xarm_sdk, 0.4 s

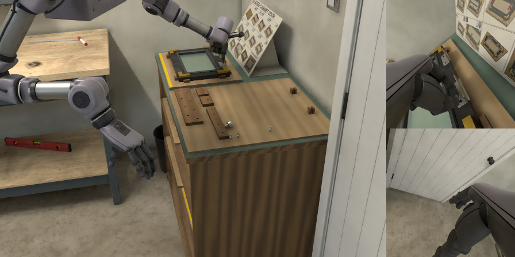R 257 -318 173, -1 -10 -100, 100 5 -2, 96, tips 15 -12 123, 26 105 124, 5 106 125, -16 106 122, -40 102 103. L 202 732 71, -1 4 -100, 49 -87 -4, 0, tips 15 -37 124, 21 -54 125, 5 -44 68, -12 -41 61, -27 -39 55. Base. Camera 752 -1152 843, -31 81 -51, 94 33 -4
right.set_servo_cartesian([256.7, -317.8, 173.3, -179.1, 5.5, 92.8])
right.set_gripper_position(850)
right.move_thumb(15.0, -12.0, 123.1)
right.move_index(25.9, 105.4, 124.4)
right.move_middle(5.0, 106.2, 125.3)
right.move_ring(-16.1, 106.2, 121.7)
right.move_little(-39.7, 102.0, 103.2)
left.set_servo_cartesian([202.1, 732.3, 71.2, -177.9, -0.6, 29.6])
left.set_gripper_position(0)
left.move_thumb(15.3, -37.4, 124.4)
left.move_index(21.1, -54.5, 125.5)
left.move_middle(5.0, -43.6, 68.5)
left.move_ring(-11.5, -41.1, 60.6)
left.move_little(-27.3, -38.6, 54.7)
base.move(0.0, 0.0, 0.0)

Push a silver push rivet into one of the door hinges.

right.move_thumb(15.0, -11.9, 123.1)
left.set_servo_cartesian([198.8, 730.3, 65.0, -177.4, -0.4, 29.6])
left.move_thumb(16.7, -42.1, 123.3)
left.move_index(21.0, -49.8, 123.8)
left.move_middle(5.0, -43.6, 68.8)
left.move_ring(-11.4, -40.6, 60.9)
left.move_little(-27.1, -38.7, 54.6)
